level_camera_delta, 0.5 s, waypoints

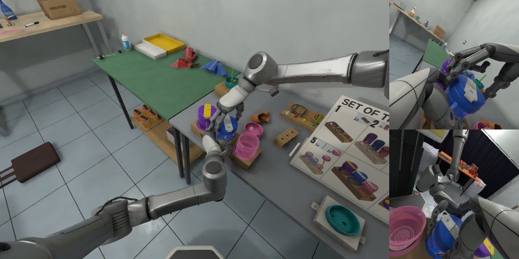R 129 479 455, 0 100 -1, -90 0 -44, 91, tips 10 -2 134, 26 105 136, 7 104 136, -11 46 62. L 125 532 454, 67 29 68, 71 0 -70, 67, tips 11 -7 134, 26 -90 135, 7 -90 135, -11 -46 60. Base. Camera 606, 0 75 66, 100 0 0

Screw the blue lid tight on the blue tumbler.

R499478499501464500502t499499500i500501500m500502500r500497509 L500500499500500500485t501464494i498520498m500517497r500500500 B500500500
